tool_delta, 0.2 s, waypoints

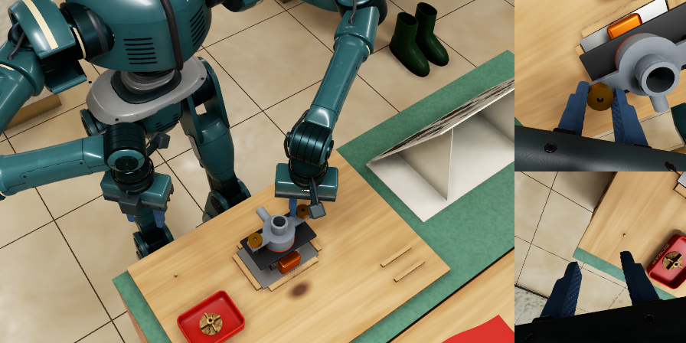R -201 920 559, 0 100 0, 98 0 -22, 44. L 92 970 605, 0 100 0, -100 0 9, 26. Base. Camera 1103, 0 81 58, 100 0 0

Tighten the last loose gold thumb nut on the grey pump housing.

R500500500 L500500500500500556490 B500500500
